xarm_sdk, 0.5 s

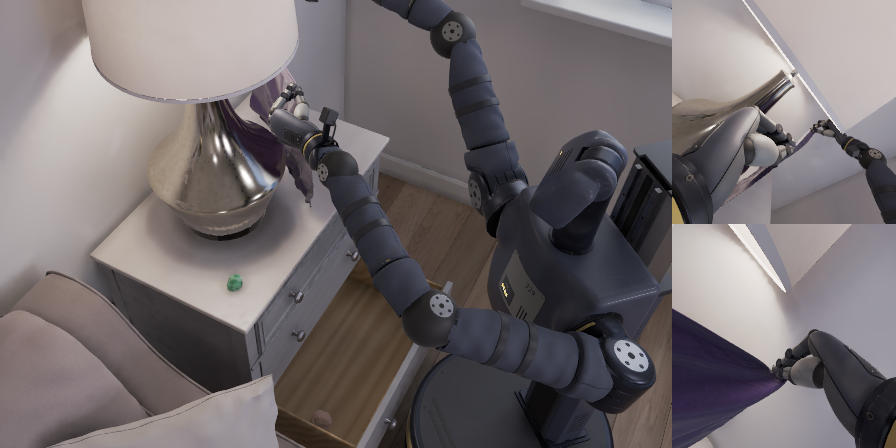R 475 -772 1141, 44 -33 -83, 83 -21 52, 0, tips 15 44 125, 25 47 125, 7 52 127, -10 43 56, -22 42 51. L 450 -420 1140, -38 -93 -1, -93 38 0, 0, tips 17 -43 125, 25 -51 126, 6 -46 125, -10 -43 56, -22 -42 51. Camera 692 661 2007, -19 -63 -75, -96 28 1
right.set_servo_cartesian([475.5, -772.1, 1141.4, 147.9, 10.7, 69.4])
right.set_gripper_position(0)
right.move_thumb(14.5, 44.2, 125.2)
right.move_index(24.6, 47.5, 124.8)
right.move_middle(6.9, 51.9, 126.6)
right.move_ring(-9.9, 43.2, 56.0)
right.move_little(-21.8, 41.7, 50.7)
left.set_servo_cartesian([450.3, -419.5, 1140.1, 160.4, -89.4, -92.6])
left.set_gripper_position(0)
left.move_thumb(16.7, -43.4, 124.7)
left.move_index(24.9, -51.4, 126.1)
left.move_middle(6.3, -46.0, 125.1)
left.move_ring(-10.5, -42.9, 55.8)
left.move_little(-21.9, -41.9, 51.1)

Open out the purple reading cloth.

right.set_servo_cartesian([477.4, -774.7, 1149.5, 147.5, 11.0, 69.6])
right.set_gripper_position(2)
right.move_thumb(19.5, 81.6, 105.6)
right.move_index(17.5, 31.3, 116.4)
right.move_middle(3.8, 32.7, 114.6)
right.move_ring(-10.1, 42.8, 55.7)
right.move_little(-21.4, 41.5, 51.0)
left.set_servo_cartesian([450.5, -419.8, 1149.3, 128.3, -89.8, -60.6])
left.move_thumb(19.5, -77.4, 106.0)
left.move_index(18.4, -32.6, 117.4)
left.move_middle(3.4, -31.0, 114.5)
left.move_ring(-10.7, -43.0, 55.8)
left.move_little(-21.2, -41.1, 51.8)
